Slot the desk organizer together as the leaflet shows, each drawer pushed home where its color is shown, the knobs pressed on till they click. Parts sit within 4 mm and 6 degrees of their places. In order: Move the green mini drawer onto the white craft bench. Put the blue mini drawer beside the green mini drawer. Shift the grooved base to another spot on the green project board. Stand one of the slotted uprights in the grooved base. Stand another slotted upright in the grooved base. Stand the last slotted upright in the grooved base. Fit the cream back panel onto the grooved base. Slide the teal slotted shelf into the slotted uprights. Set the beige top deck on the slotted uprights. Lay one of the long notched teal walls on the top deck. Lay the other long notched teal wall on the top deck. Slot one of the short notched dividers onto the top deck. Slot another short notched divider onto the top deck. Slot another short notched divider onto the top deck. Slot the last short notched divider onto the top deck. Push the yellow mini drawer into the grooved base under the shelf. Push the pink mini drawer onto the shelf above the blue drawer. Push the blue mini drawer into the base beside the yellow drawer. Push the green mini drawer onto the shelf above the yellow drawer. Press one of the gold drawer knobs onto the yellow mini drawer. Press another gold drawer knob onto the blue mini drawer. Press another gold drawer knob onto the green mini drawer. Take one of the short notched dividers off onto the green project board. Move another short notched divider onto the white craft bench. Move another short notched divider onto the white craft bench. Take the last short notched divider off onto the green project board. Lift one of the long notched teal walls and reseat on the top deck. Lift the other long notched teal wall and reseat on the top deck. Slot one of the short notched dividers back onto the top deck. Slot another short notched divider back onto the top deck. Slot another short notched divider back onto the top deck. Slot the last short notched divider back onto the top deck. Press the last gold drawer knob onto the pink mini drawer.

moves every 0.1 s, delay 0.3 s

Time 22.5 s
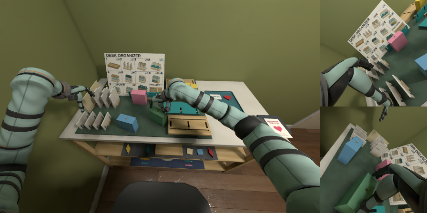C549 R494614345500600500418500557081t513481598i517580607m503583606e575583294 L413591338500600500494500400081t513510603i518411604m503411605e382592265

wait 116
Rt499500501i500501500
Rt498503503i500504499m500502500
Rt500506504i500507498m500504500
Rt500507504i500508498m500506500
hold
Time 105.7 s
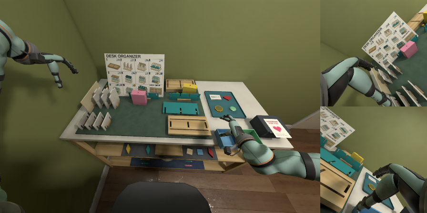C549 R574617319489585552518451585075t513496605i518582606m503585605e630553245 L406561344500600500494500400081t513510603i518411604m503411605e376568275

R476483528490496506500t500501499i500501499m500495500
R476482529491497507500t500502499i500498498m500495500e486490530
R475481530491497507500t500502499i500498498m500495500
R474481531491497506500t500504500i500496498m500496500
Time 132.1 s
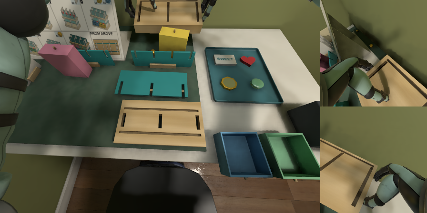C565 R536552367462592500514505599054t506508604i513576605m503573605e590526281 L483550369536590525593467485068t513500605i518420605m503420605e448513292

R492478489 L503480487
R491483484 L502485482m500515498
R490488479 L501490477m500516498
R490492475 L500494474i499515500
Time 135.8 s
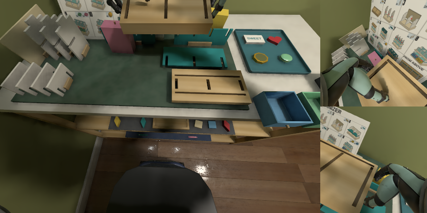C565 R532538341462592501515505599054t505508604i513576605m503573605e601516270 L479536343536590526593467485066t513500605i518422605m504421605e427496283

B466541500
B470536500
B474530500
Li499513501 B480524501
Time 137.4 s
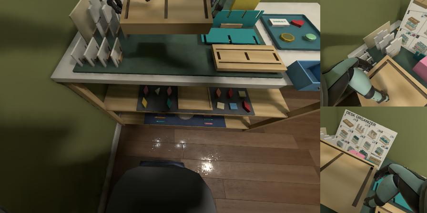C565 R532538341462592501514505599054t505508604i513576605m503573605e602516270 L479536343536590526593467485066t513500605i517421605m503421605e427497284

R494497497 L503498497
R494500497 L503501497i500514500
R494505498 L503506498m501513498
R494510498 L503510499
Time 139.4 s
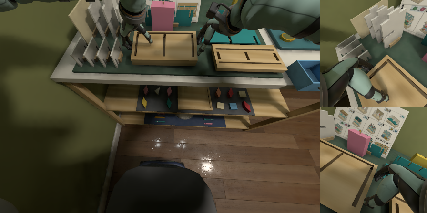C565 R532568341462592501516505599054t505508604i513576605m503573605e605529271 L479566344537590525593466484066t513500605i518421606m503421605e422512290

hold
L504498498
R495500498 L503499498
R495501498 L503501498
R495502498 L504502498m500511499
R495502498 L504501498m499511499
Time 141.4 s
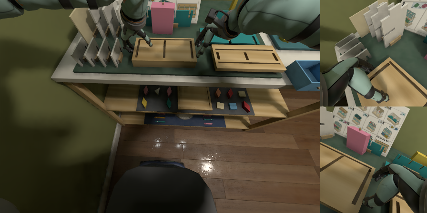C565 R533570342462593501516506599054t507507604i515574605m503573605e605530272 L478569345536590525593467485064t513500605i518423605m504423605e422513291

hold
L501500500m499503500
hold
hold
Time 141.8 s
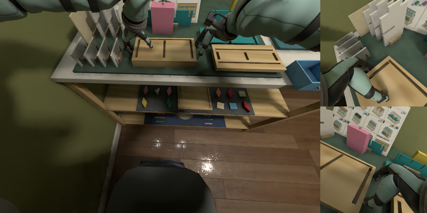C565 R532572342462592501516506599054t507507604i515574605m503573605e605531272 L478570344536590525593467485066t513500605i518422606m504422605e422514292

R497500499 L498499499i499504500
R500500498 L495498499m500503501
R503498498 L493497499
R504495498 L492495499i500502500m500500501
R504491498 L493491499i501498500m500498500
R503489499t501499500 L496488498i501497500
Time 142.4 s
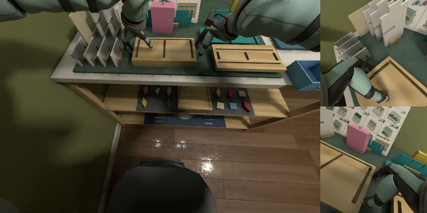C565 R533572341462592500516506599054t509507604i516574605m503573605e605531272 L478570344536590525593467484064t513500605i517424606m503423605e422514291

R502492499 Li500497500m500498499
L499497499
hold
hold
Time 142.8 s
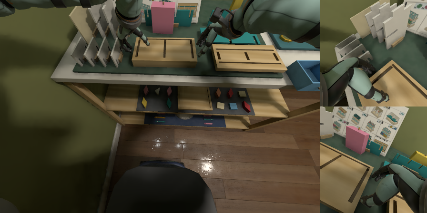C565 R535569341462592500515506599054t512506604i517573605m503573605e607530270 L476567344537590525593467484065t513500605i518423606m503423606e420512290

R499497499 L500498499
R499493498e497499501 L500493499e503497500
R499487498501500500500e497495500 L500487498501500500500e505489497
R499480498e496490498 L500481497e506482494
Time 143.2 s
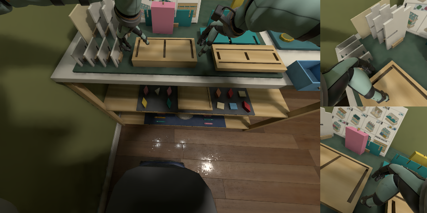C565 R535569341462592500516506599055t512506604i517573605m503573605e607530270 L475567344536590525593467484066t513500605i517422606m503422605e420512290

R499477498501500500500e494486497 L499477497501500500500e507478493
R499472498e493480496 L500472498e508473491
R500475497e493482496 L499475498e509477493
R499478499e493483496 L499477499e508479493
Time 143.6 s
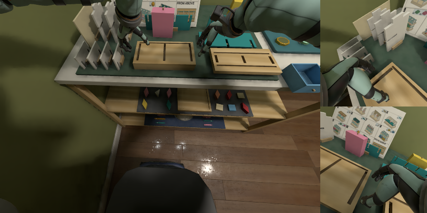C564 R535568343462592501516506599055t512506604i517573605m503573605e606531271 L476567346536590526593467484066t513500605i517422606m503422605e421511290

R500477500e492480496 L499477500e508478493
R500478499e493480496 L499478499e509479493
R499480499e493482497 L499480499e508481494
R499482499e493485497 L500482499e508484495
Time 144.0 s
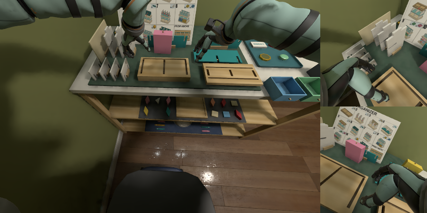C560 R536571351462592502516505599055t512506604i517573605m503573605e604536277 L476569354537589526593467484066t513500605i517422606m503422605e424513294

R499480499e493484497 L500480499e508482494
R500480499e493483497 L499480499e508482494
R500481499e493485497 L499482499e508484495
R499481499e492484497 L499481499e508484495
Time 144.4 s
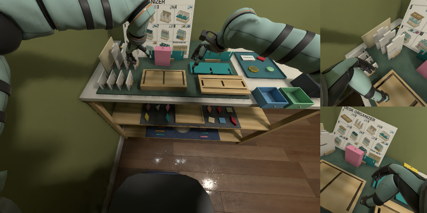C557 R536575358462592502516505599055t512506604i517573605m503573605e602540281 L477573361537589526593467484066t513500605i517422606m503422605e427516298

R499479499e492482497 L499479499e509482494
R500479499e492483497 L499479499e509483495
R500479499e492484497 L500479499e510483495
R499479500e491483498 L499479499500500500500e510482495
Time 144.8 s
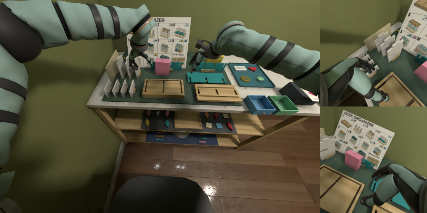C554 R537578364461592502516505599055t512506604i517573605m503573605e601543285 L477577368537589526593467483066t513500605i517422606m503422605e430519301

R499481499e491484498 L499481499e510484495
R499482499500500500500e491485498 L499483500e510485496
R499486500499500500500e491487498 L500486499500500500500e510486496
R500491500e493494499 L500491499e508492498
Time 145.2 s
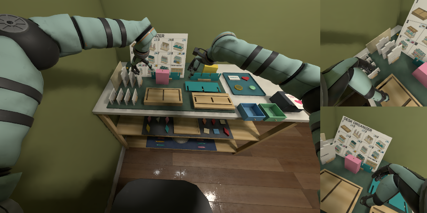C551 R537581371462592502516505599055t512506604i517573605m503573605e598547289 L478579374537590525593467483066t513500605i517422606m503422605e434522305

Re496502501 L499496500e506498500
hold
L499498499500500500500
hold
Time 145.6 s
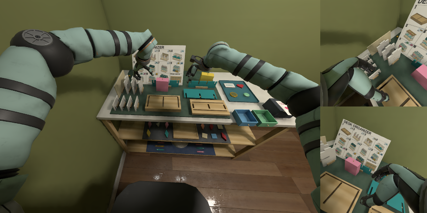C549 R538586376461592501516506599055t512506604i517573605m503573605e596551293 L478584380537590525593467483066t513500605i517422606m503422605e437525308

hold
R499497497
hold
hold
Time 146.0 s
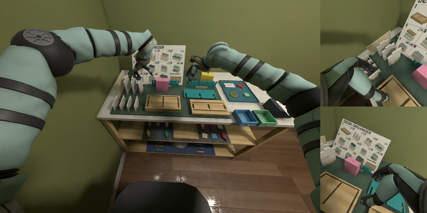C549 R538585375461592501516506598055t512506604i517573605m503573605e596551292 L478584379537590525593467484066t513500605i517422606m503422605e438524307

hold
hold
hold
B504496500
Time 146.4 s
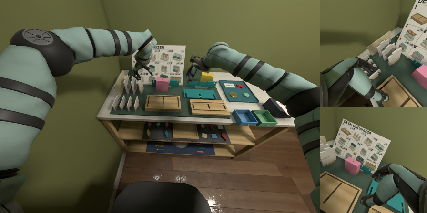C549 R538585376462592501516506598055t512506604i517573605m503573605e596551293 L478584379537590525593467483066t513500605i517422606m503422605e438524308

B513489500
B524480500
B533472499
B540466499
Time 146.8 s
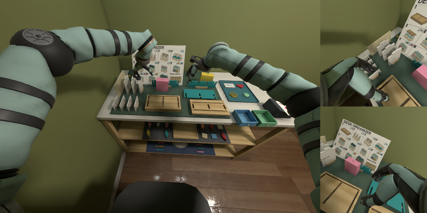C549 R538585376462592501516506599055t512506604i517573605m503573605e597551293 L478584379537590525593467483066t513500605i517422606m503422605e438524308

B544462499
B546461499
L499496496 B544463499
B539467499
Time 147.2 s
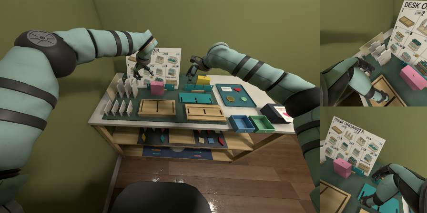C549 R538586376462592501516506598055t512506604i517573605m503573605e596552293 L479584380537590525593467483066t513500605i517422606m503422605e439525308

B532473499
B524480499
B513489500
hold
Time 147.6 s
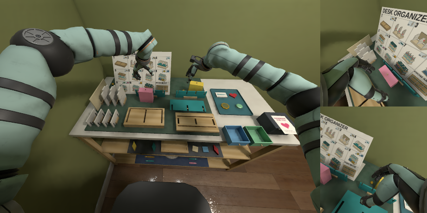C549 R537586375461592501516506598055t512506604i517573605m503573605e595551291 L478584379536590525593467484066t513500605i517422606m503422605e437524306

hold
hold
hold
hold
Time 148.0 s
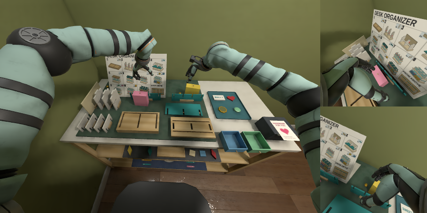C549 R537586374461592500516506598055t512506604i517573605m503573605e595551291 L477584378536590525593467484066t513500605i517422606m503422605e435524305

hold
hold
hold
hold
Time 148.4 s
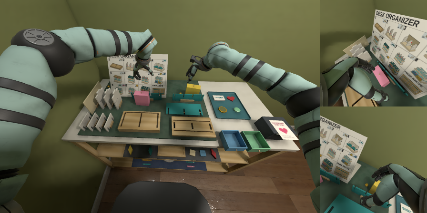C549 R538585376462592501516506598055t512506604i517573605m503573605e596551293 L478584380537590525593467483066t513500605i517422606m503422605e438525308

hold
R500500498500499499500 L496500499t500499500
R501502497501497499500 L493501499500500501500t500498500i500501500m500502500
R501503494501495498500 L489501499500499502500t500497500
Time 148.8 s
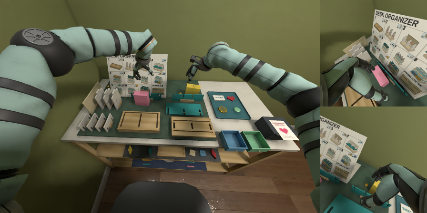C549 R538585375462592501516506598055t512506604i517573605m503573605e596551292 L478584379537590525593467483066t513500605i517422606m503422605e438524307

R502504491501493497500 L484501498500499503500t500491500i500505500m500504500
R502505488502490496500 L478503497500499504500t499498500i500503500
R502507486503488495500 L474505497500499505500t500493500i500503500m500503500
R503509486503488494500 L472505497500499506500t499500500i501500500
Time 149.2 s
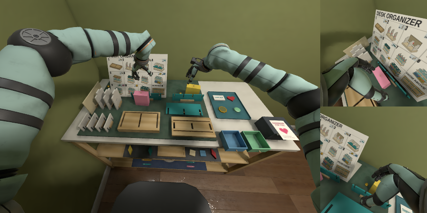C549 R538587374463593500512505599055t512506604i517573605m503573605e597552292 L475585379535590525593468484063t513499605i517423606m503423605e436524307

R503509486502487494500 L472505498499498506500t500498500
R504510486502487494500 L472504499499498506500t500488499i500507500m500505500
R504509486503487494500 L472504499500499506500t500497500i500503500
R504509485503487494500 L472504499500499506500t500499500i500503500m500505500
